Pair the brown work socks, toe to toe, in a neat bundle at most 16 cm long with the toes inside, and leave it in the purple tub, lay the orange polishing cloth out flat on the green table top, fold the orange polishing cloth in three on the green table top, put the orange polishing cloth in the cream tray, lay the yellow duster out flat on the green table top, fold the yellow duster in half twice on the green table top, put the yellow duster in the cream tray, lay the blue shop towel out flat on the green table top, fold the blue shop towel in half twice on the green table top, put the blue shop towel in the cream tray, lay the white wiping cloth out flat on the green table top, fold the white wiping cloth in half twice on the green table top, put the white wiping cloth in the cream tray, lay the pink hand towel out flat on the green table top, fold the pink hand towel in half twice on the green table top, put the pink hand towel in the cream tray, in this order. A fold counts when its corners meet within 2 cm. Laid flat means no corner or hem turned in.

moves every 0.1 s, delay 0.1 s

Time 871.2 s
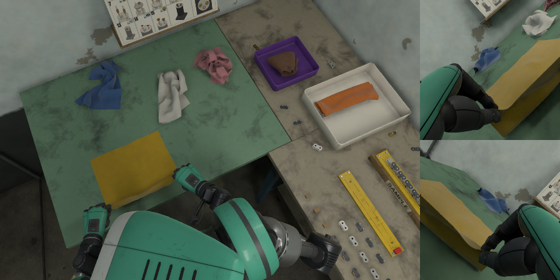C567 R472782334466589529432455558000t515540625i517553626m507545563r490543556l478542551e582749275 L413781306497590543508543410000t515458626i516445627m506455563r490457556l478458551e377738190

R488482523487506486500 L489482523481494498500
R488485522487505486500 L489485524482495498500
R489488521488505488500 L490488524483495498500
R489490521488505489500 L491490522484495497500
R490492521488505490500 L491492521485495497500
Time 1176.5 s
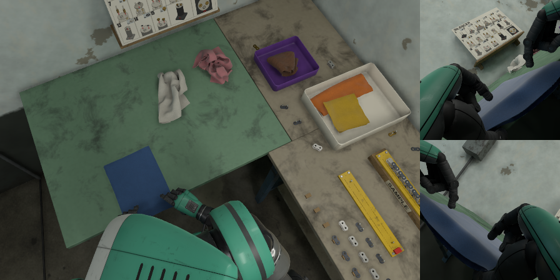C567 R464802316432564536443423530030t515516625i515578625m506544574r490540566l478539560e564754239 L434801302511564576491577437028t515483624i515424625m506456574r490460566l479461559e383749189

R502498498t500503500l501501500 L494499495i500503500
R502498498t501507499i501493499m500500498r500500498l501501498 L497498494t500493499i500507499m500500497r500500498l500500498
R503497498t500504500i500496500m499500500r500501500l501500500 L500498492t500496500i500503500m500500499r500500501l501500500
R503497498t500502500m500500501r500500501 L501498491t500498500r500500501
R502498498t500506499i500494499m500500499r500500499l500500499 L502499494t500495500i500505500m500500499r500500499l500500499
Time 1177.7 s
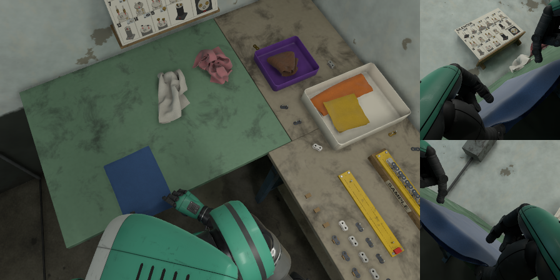C567 R465800314432564536443423530020t515522625i515571626m506543574r490540566l478539560e565752238 L433800298511564576491577437020t515478624i515429625m506457574r490460566l478461560e381746188

R501501500
R502501499t500502500
R502502498t500506499i500494499r500500499l501500499
R502501498t500501500i500499500r499500500l501500500
R501501499t499500500i500499500r500500501
Rt500499500r500500501
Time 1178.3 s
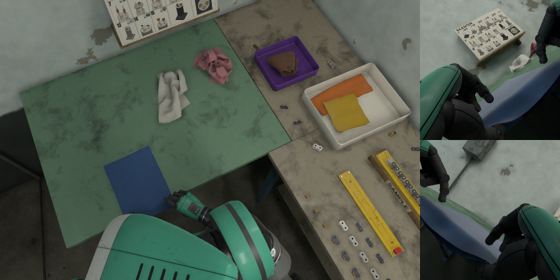C567 R466801314432564536443423530016t515525624i516568626m506543574r490540566l479539560e565752237 L433800298511564576491577437020t515478624i515429625m506457574r490460566l478461560e381746188

hold
Ri499500500
hold
Rt500505500i500495500
hold
Ri500494500
Rt499504500i500494500
Rt500504500i501494500
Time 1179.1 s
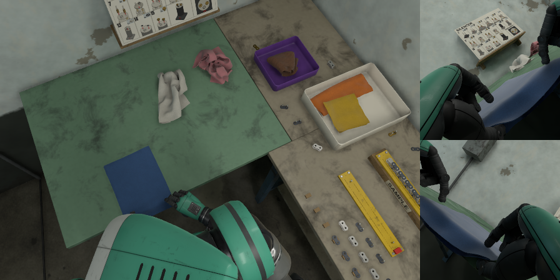C567 R466801314432564536443423530007t515531624i515562626m506543574r490540567l479539560e565752237 L433800298511564576491577437020t515478624i515429625m506457574r490460566l478461560e381746188

Rt500504500i501494500
Rt500504500i501494500
Rt500504500i500494500
Rt500504500i501494499
Rt500505500i501492498
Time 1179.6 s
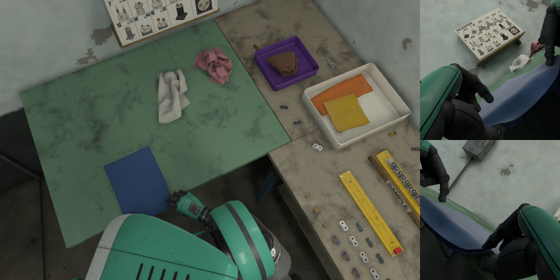C567 R466801314432564536443423530000t515536625i516555626m506543574r490540567l479539560e565752237 L433800298511564576491577437020t515478624i515429625m506457574r490460566l478461560e381746188

Rt500506500
Rt500507499i500497499
Rt500507499i501496499
Rt500509497i501491497m500500499r500500499l500500499
Rt501514495i502486495m500500497r500500497l500500498 L500500499t500502500i500497500
R500499500t501515494i503483494l501500497 L500502493
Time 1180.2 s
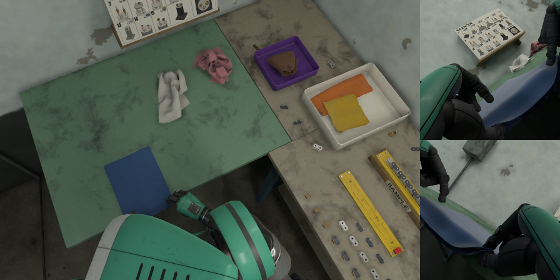C567 R466801314432564536443423530000t515538625i516555626m506543573r490540566l479539559e565752237 L432800298511564576491577437020t515478624i515429625m506457574r490460566l478461560e381746188

R501497500t501515495m500500497r500500497 L501503487t500503500
R501496499m500500497r500500497l501500497 L502504486t500504500i500497500
R501496499m500500497r500500497 L504505490500501500500
R501496499m500500497r500500497l500500498 L505506496500503500500t500505500i500495500
R501495499m500500497r500500497l500500498 L507506502500505500500t500503500i500498500
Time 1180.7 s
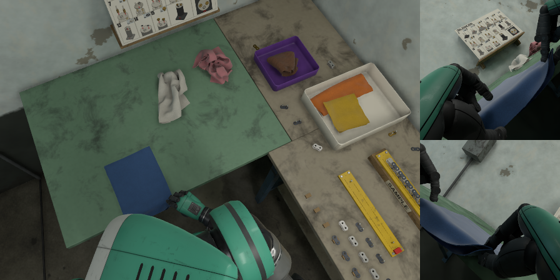C567 R466800313432564536443423530000t515538625i516554626m506544568r490540561l479539555e566751237 L434802293511564576491577437027t515482624i515424625m506457574r490460566l478461560e381744187

R500494499m500500497l500500498 L511507507500505500500t500505500i499495500
R500494499m500500497r500501498l500501498 L515506509500506500500t500502500i499498500
R500496499r500501498 L518505510499506500500t500506500i500494500
R501497499m500501498l500501499 L518503510499506500500t500502500i500498500
Rr500501499l500501499 L517502511t500504500i500496500
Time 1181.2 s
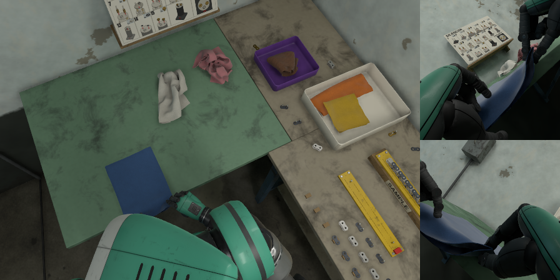C567 R466797313432564536443423530000t515538625i516554626m506544564r490541557l479540552e567750237 L441805296518564574485577438037t515489624i515417625m506457574r490460566l478461560e382749191

R500499500m500501499l500501499 L515501512i500498500e513514504
Rr499501499l500501499 L515500515t500503500i500498500
Rr499501499 L515500516i500499500
Rr500502499 L513499517
L509500516
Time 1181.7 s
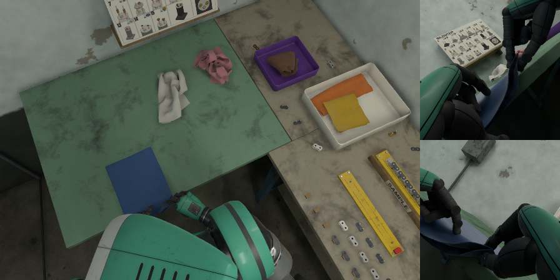C567 R466797313432564536443423530000t515538625i516554626m506545563r490542556l478542551e567750237 L448806304520564574483576438042t515492625i515414625m506457574r490460566l478461560e389756194

L506499516
L504498515
L502497513
L501497510t500498500i500503500
L500497505i500504500
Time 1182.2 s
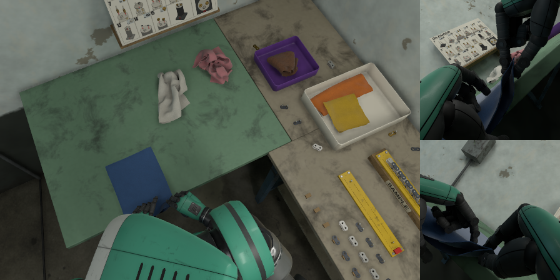C567 R467797313432564536443423530000t515538625i516554626m506545563r490543556l478542551e567750237 L451805311520564574483576438042t515492624i515414625m506457574r490460566l478461560e392759198

L500496501t501493500i501508500m500500498r500500498l501500498
L500494499t501488499i501512499m500500497r500500497
L500492498t501488499i501512499m500500497r500500497l501500497
L499491496t500489499i500510499m500500497r500500497
L499491495t500491499i501508499m500500497r500500497l501500497
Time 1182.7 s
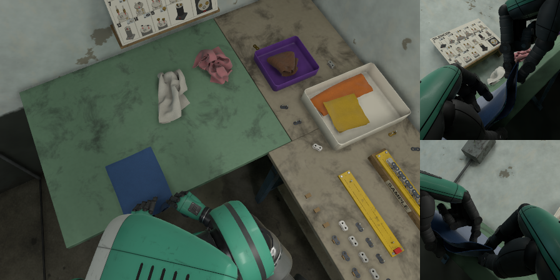C567 R466797313432564536443423530000t515538625i516554626m506545563r490543556l478542551e567750237 L451802311520565574483576438022t516480624i516429624m506457571r490460563l479461557e392759196

L499494496i500505500m500500497r500500497
Lt499498500i499501501m500500497r500500497l500500498
Lt499509501i499489501m500500506r500500505l500500504
Li499489501
Lr500499504l500500503
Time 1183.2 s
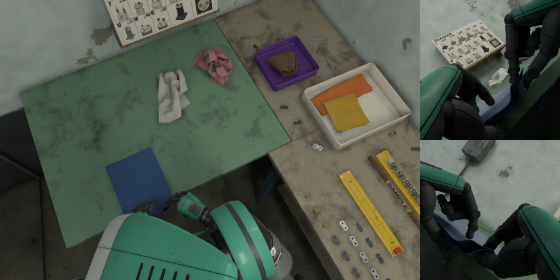C567 R466797313432564536443423530000t515538625i516554626m506545563r490543556l478542551e567750237 L450801310520565574483576438021t515478624i515428625m506457571r490460563l479461557e392758195

Lr500500502l500500502
Lr500500501
Ll500500501
hold
R500501500 L495499498
L489499495
R500502500 L485499493t500499500i500501500
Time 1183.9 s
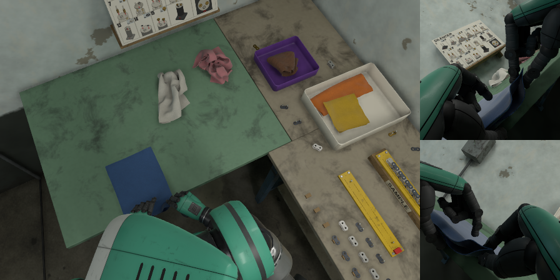C567 R467797313432564536443423530000t515538625i516554626m506545563r490543556l478542551e567750237 L449801309520565574483576438028t515483624i515424625m506457574r490460566l479461560e390757194

R499502501 L485499493
R499502501 L486499494t500495500i500505500m500500499r500500499l500500499e490490497
R500502501 L487500494t500500501i500501500m499500500r499500500l500499500
R500502501 L487500494501499500500t500500501m499500500l500499500
R500502501 L487500494501498500500t500501500m500500501r500500501l500500501
